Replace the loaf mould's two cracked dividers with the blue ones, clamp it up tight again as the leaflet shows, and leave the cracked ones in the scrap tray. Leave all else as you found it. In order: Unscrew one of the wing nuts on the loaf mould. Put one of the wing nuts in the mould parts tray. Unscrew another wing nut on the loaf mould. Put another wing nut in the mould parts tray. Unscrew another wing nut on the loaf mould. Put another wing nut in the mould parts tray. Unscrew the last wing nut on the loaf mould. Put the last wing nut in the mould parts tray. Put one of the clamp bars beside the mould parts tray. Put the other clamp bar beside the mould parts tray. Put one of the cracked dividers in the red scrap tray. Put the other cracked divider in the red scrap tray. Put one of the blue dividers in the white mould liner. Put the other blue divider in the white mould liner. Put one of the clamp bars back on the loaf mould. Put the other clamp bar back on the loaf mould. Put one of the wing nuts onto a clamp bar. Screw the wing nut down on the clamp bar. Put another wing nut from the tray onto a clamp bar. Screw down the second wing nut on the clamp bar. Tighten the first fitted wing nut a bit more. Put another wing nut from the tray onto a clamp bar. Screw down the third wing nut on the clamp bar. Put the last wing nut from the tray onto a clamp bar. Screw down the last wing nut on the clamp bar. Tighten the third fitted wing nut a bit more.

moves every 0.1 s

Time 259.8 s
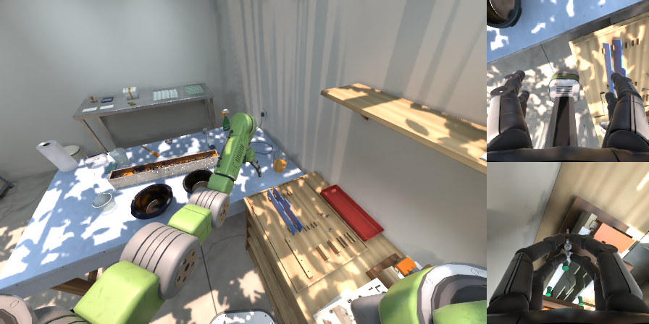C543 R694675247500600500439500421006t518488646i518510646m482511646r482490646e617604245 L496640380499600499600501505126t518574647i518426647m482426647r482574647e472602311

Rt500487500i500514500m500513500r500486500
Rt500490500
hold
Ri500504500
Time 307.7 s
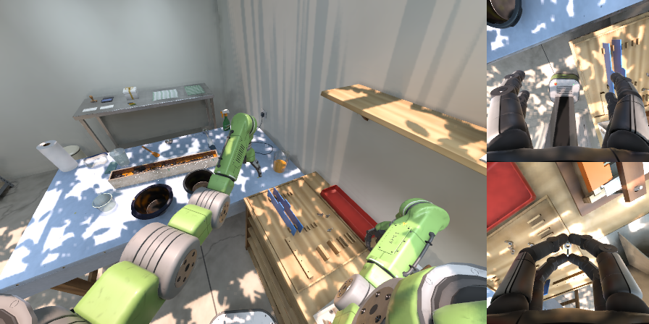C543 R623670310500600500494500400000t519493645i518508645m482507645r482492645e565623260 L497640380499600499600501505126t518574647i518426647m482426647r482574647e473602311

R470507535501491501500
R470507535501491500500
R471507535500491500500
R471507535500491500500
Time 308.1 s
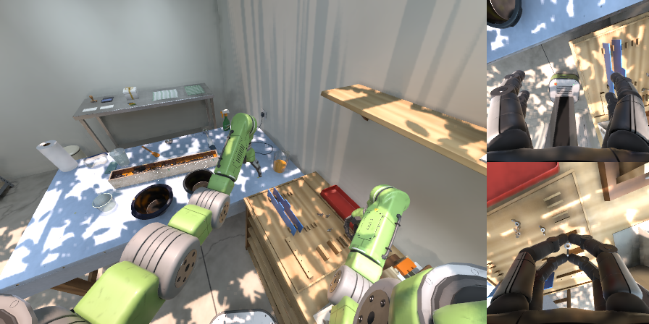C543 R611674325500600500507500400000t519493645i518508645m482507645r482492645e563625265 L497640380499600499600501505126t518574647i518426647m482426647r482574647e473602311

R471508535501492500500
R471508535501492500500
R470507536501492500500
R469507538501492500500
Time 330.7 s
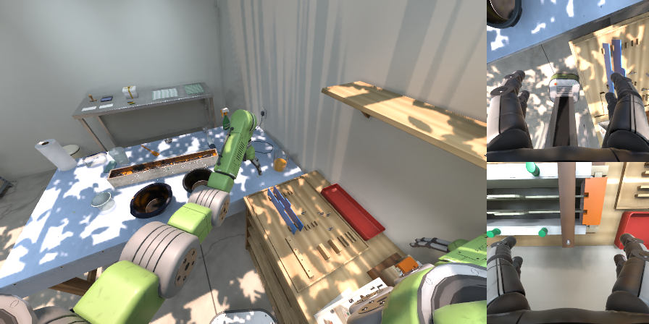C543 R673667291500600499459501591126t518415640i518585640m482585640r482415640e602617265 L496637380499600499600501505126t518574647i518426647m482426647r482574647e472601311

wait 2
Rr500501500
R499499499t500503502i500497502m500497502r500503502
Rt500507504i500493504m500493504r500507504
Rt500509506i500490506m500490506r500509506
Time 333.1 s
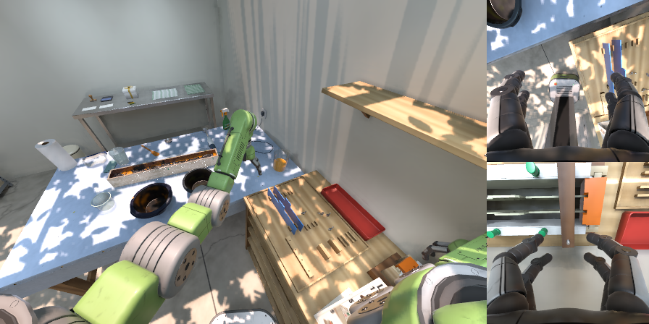C543 R673667291500600499459501591063t518457647i518535647m482533647r482466647e602616265 L496637380499600499600501505126t518574647i518426647m482426647r482574647e472601311

Rt500510500i500493500m500495500r500505500
Rt500512500i500494500m500495500r500506500
Rt500513500i500496500
Rt500502499i500494499m500494499r500506499
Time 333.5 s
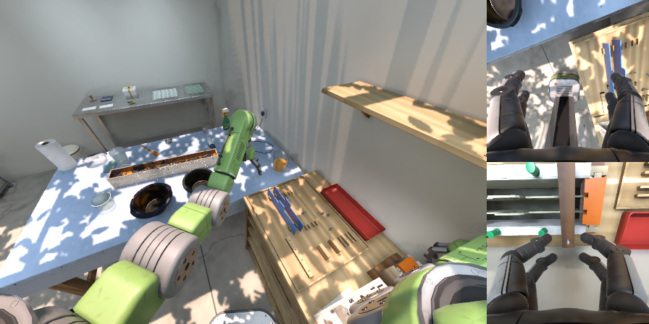C543 R673667291500600499459501591040t518470647i518526647m482526647r482474647e602616265 L496637380499600499600501505126t518574647i518426647m482426647r482574647e472601311

Rt500506498i500488497m500488497r500511497
R499501499t500503499i500497499m500498499r500502499
R499504499t500510498i500493498m500494498r500507498
R498507499t500501501i500506502m500506502r500494502
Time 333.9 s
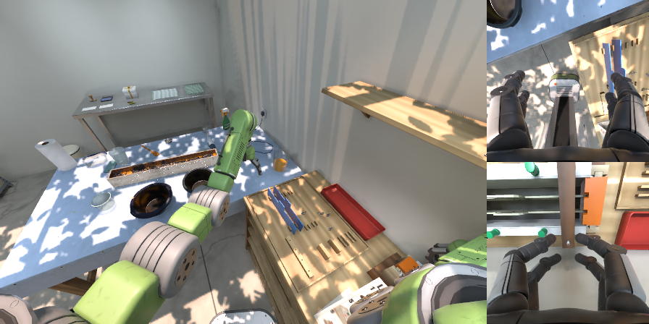C543 R673668291500600499459501591027t518476646i518519645m482519645r482481645e602617265 L496637380499600499600501505126t518574647i518426647m482426647r482574647e472601311

R498508499i500505501
R499508498t500497501
R499507498
R499504499m500501500r500499500
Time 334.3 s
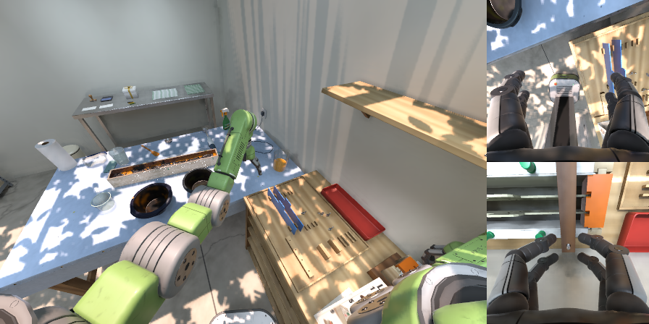C543 R673672291500600499459501591033t518475646i518524646m482524647r482476647e601618264 L496637380499600499600501505126t518574647i518426647m482426647r482574647e472601311

hold
hold
hold
R498501498
R498503498
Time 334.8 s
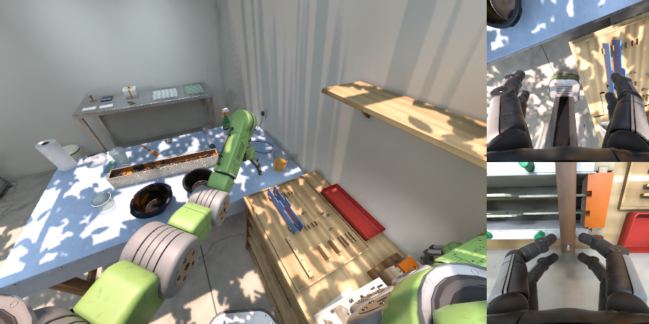C543 R673673291500600499459501591033t518475646i518524646m482524647r482476647e601619264 L496637380499600499600501505126t518574647i518426647m482426647r482574647e472601311

R498505499
R498504499
R499504499
R499504499
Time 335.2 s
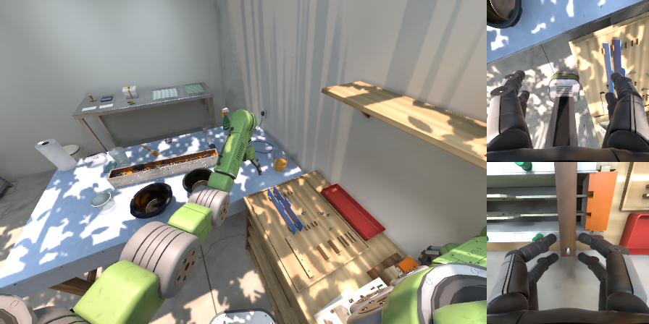C543 R673675291500600499459501591033t518475646i518524646m482524647r482476647e601620264 L496637380499600499600501505126t518574647i518426647m482426647r482574647e472601311

R499504499
R498503499
R498502499
R498501499
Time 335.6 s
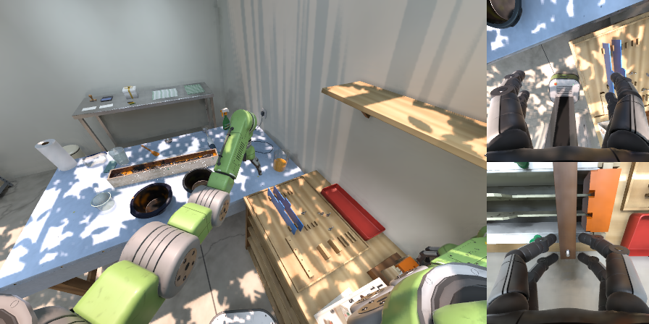C543 R673677291500600499459501591033t518475646i518524646m482524647r482476647e601620264 L496637380499600499600501505126t518574647i518426647m482426647r482574647e472601311

hold
R499500499
hold
R499500498
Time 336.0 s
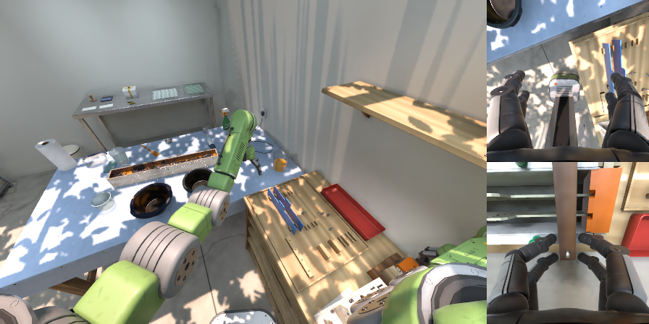C543 R673678291500600499459501591033t518475646i518524646m482524647r482476647e601620264 L496637380499600499600501505126t518574647i518426647m482426647r482574647e472601311

hold
hold
R499499499
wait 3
Ri500501501
hold
R498499499t500504501i500496501m500494500r500506500
Rt500504500i500495500
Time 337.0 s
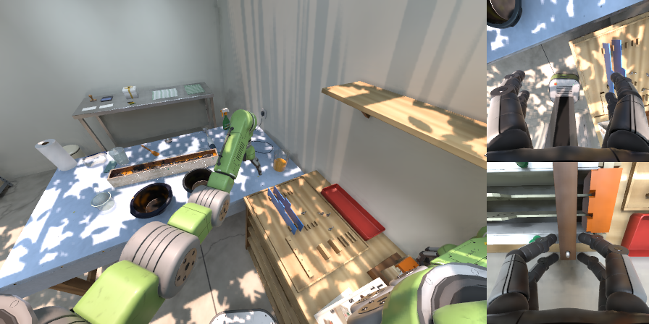C543 R673677291500600499459501591030t518477647i518523647m482522647r482478647e601620264 L496637380499600499600501505126t518574647i518426647m482426647r482574647e472601311

Rt500505500i500494500
Rt500506500i500494500m500495500r500505500
Ri500495500m500499500r500501500
Rt500506497i500491496m500489496r500511496
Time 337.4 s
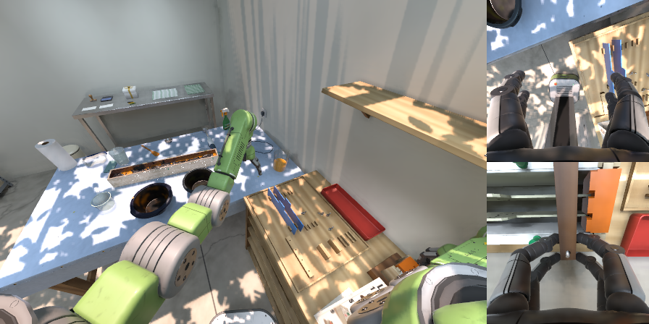C543 R673677291500600499459501591023t518481648i518520647m482520647r482480647e601620264 L496637380499600499600501505126t518574647i518426647m482426647r482574647e473601311

Rt500512494i500481491m500479491r500520491
Rt500518492i500473487m500472487r500528487
hold
Rt500517493i500475489r500526488
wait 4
R499497499
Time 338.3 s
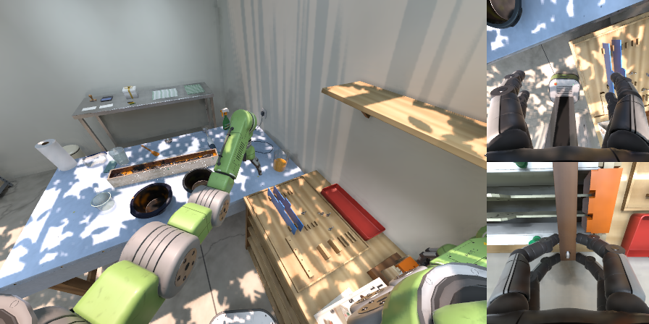C543 R673678291500600499459501591020t518482646i518518646m482518646r482482646e601621264 L496637380499600499600501505126t518574647i518426647m482426647r482574647e472601311

R499496498
R499495498
R499495498
R499493499
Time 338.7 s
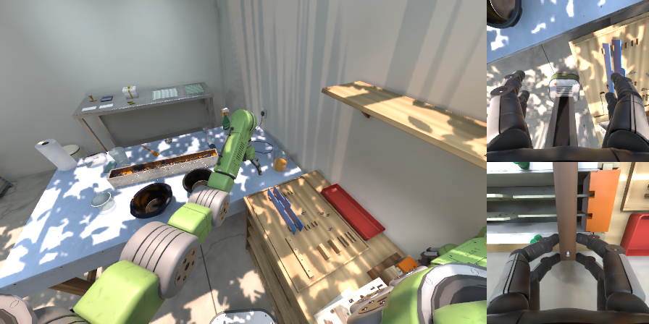C543 R673676291500600499459501591020t518482646i518518646m482518646r482482646e601620264 L496637380499600499600501505126t518574647i518426647m482426647r482574647e472601311

R499492499
R499490499
R498489499
R499488498
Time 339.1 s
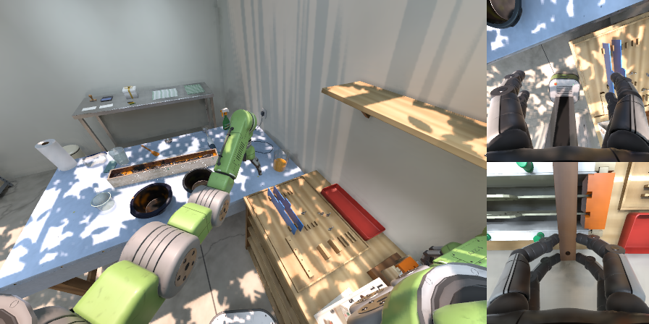C543 R673673291501600499459501591020t518482646i518518646m482518646r482482646e601619264 L496637380499600499600501505126t518574647i518426647m482426647r482574647e472601311

R499488498
R499488499
R498489499
hold
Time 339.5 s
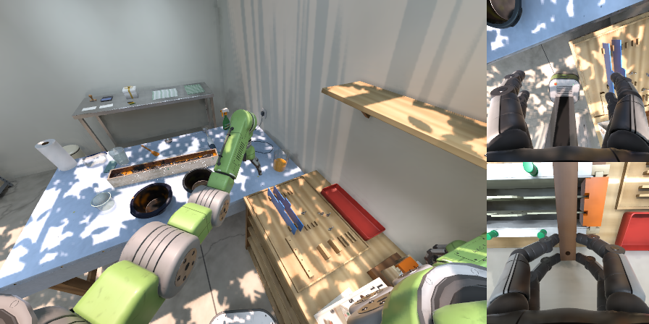C543 R673669291501600499459501591020t518482646i518518646m482518646r482482646e601617264 L496637380499600499600501505126t518574647i518426647m482426647r482574647e472601311

R499497499
hold
hold
hold
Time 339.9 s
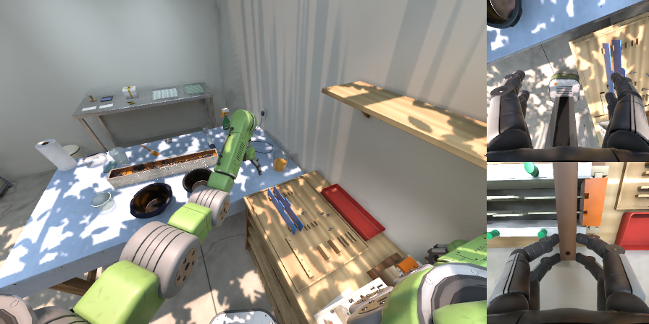C543 R673668291500600499459501591020t518482646i518518646m482518646r482482646e601617265 L496637380499600499600501505126t518574647i518426647m482426647r482574647e472601311

R493496506
R485494514
R476493522
R469493528
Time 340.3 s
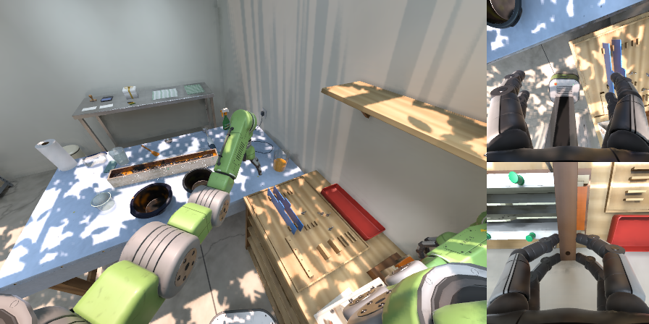C543 R666666298501600499459501591020t518482646i518518646m482518646r482482646e598618267 L496637380499600499600501505126t518574647i518426647m482426647r482574647e472601311

R466494529
R465496527
R463499525
R461501523
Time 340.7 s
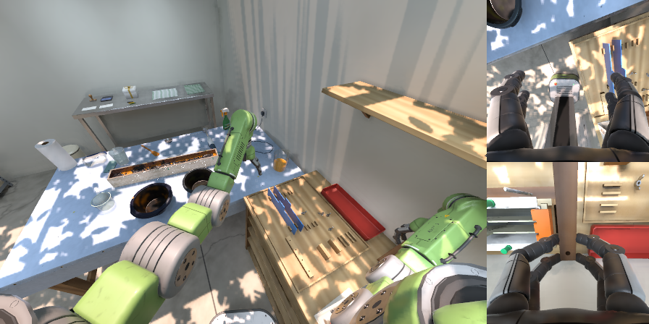C543 R652666310501600499459501591020t518482646i518518646m482518646r482482646e589622270 L496637380499600499600501505126t518574647i518426647m482426647r482574647e473601311

R459503521
R458505520
R458506518
R458508517
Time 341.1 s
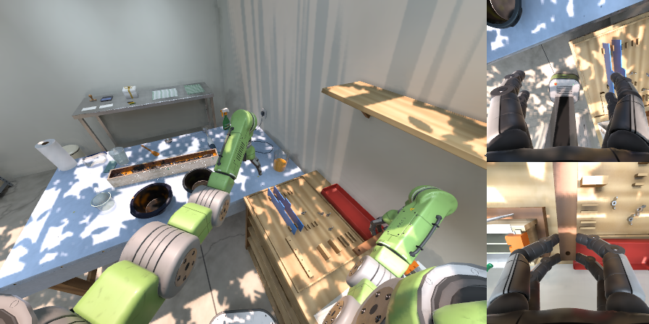C543 R635668319501600499459501591020t518482646i518518646m482518646r482482646e579626271 L496637380499600499600501505126t518574647i518426647m482426647r482574647e473601311

R458511514
R457516512
R458522510
R462527508
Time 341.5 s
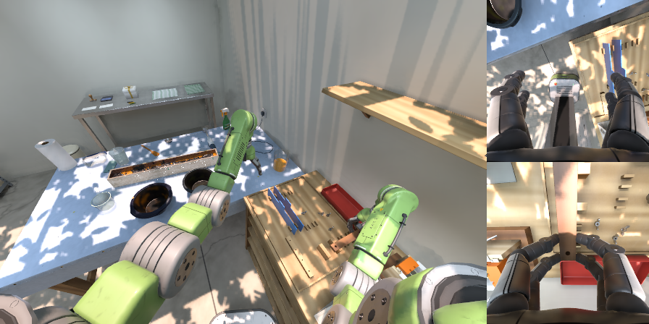C543 R618676324501600499459501591020t518482646i518518646m482518646r482482646e569633269 L497637380499600499600501505126t518574647i518426647m482426647r482574647e473601311

R473533504
R486535501
R495531500
R498525500
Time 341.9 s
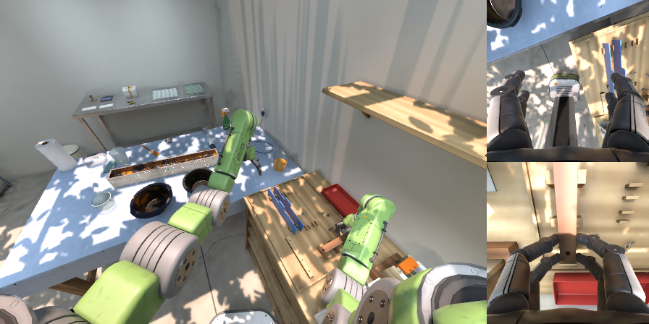C543 R612690325500600499459501591020t518482646i518518646m482518646r482482646e564639267 L497637380499600499600501505126t518574647i518426647m482426647r482574647e473601311

R499513499
R499504498
hold
hold
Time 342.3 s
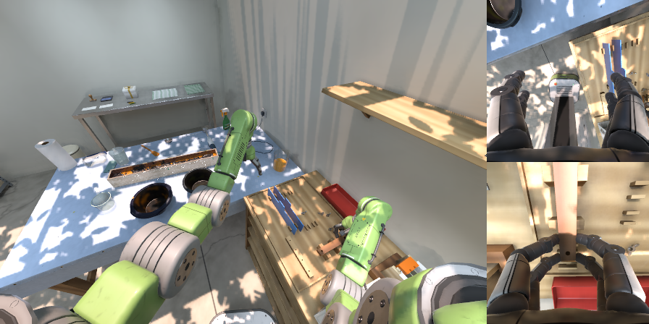C543 R612692325500600499459501591020t518482646i518518646m482518646r482482646e564641266 L497637380499600499600501505126t518574647i518426647m482426647r482574647e473601311

hold
R500500499
R500501499
R500502499
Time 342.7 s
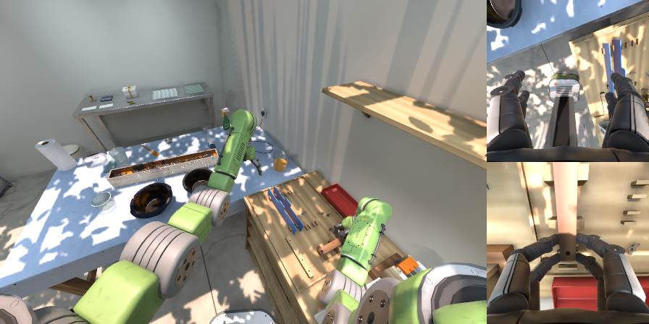C543 R612693325500600499459501591020t518482646i518518646m482518646r482482646e564641266 L497637380499600499600501505126t518574647i518426647m482426647r482574647e473601311

R499502499
R499501499
R499501499
R499501499
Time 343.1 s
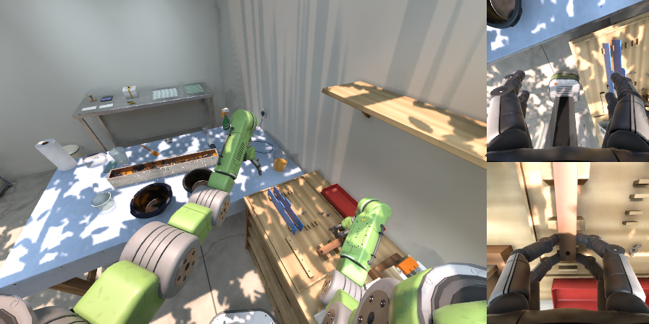C543 R612694325500600499459501591020t518482646i518518646m482518646r482482646e564641266 L497637380499600499600501505126t518574647i518426647m482426647r482574647e473601311

R499502499
R499501499
R499501499
R499501499
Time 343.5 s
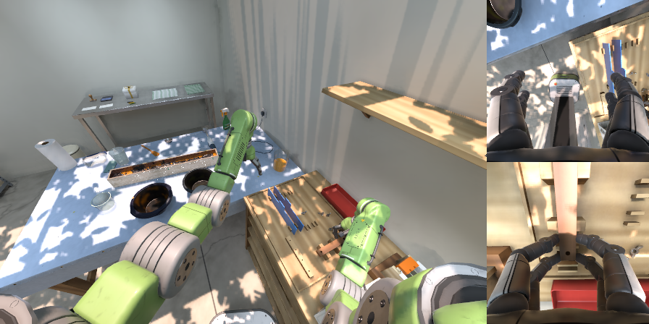C543 R612695325500600499459501591020t518482646i518518646m482518646r482482646e564641266 L497637380499600499600501505126t518574647i518426647m482426647r482574647e473601311

R499502499
R499502498
R499498499
R499498499
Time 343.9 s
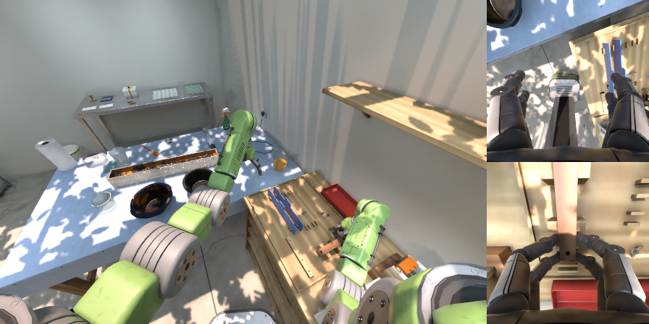C543 R613695325500600499459501591020t518482646i518518646m482518646r482482646e564641266 L497637380499600499600501505126t518574647i518426647m482426647r482574647e473601311

hold
hold
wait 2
Rt500511495i500484494m500482493r500517493
Rt500503499i500496499m500496499r500504499
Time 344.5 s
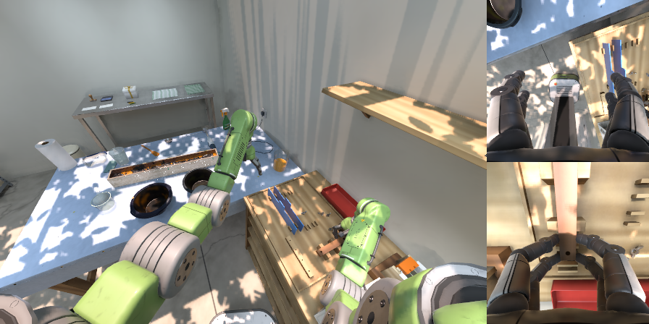C543 R612695325500600499459501591021t518482646i518518646m482518646r482482646e564641266 L497637380499600499600501505126t518574647i518426647m482426647r482574647e473601311

Rt500499500i500501500m500501500r500499500
Rt500499500i500501500m500501500r500499500
Rt500498500i500502500m500502500r500499500
Rt500498500i500502500m500502500r500498500
Rt500497500i500503500m500503500r500497500
Rt500498500
Ri500502500m500503500r500498500
Rt500499500r500498500
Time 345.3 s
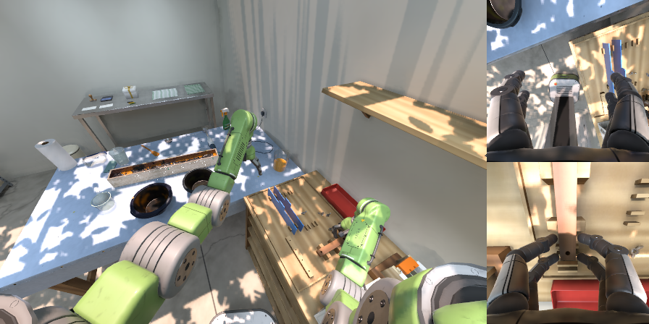C543 R612695325500600499459501591030t518477646i518523646m482524647r482477647e564641266 L497637380499600499600501505126t518574647i518426647m482426647r482574647e473601311

Ri500501500
Ri500501500
R499498498
R499495498
R499490499
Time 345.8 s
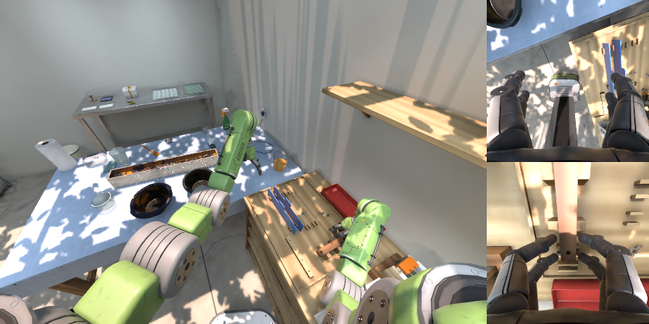C543 R612694325500600499459501591032t518476646i518524646m482524647r482475647e564641266 L497637380499600499600501505126t518574647i518426647m482426647r482574647e473601311

R499486499
R499482499
R499478499
R499475499500498500500
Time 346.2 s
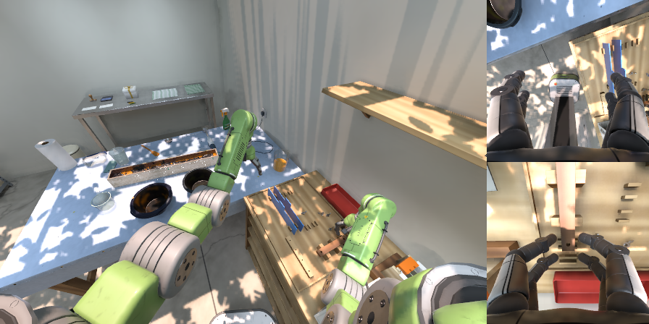C543 R612686325501600499458501591032t518476646i518524646m482524647r482475647e564639266 L497637380499600499600501505126t518574647i518426647m482426647r482574647e473601311

R500475498500493500500
R502477497500488500500
R505480494500484500500
R508482492500482500500
